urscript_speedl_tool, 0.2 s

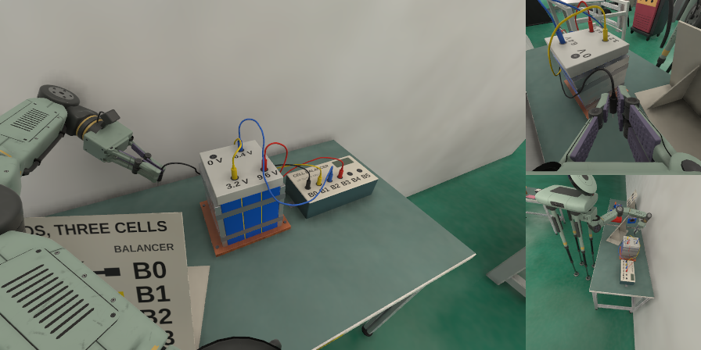R -261 350 417, 80 55 -24, -27 -4 -96, 12. Base. Head -15 41. Camera 554, 0 66 75, 100 0 0

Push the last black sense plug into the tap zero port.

speedl(in_tool([0.136, -0.041, 0.061, 0.16, 0.64, -0.09]), a=5)
rq_move(255)
set_base([0.000, 0.000, 0.00])
set_head([0.00, 0.00])
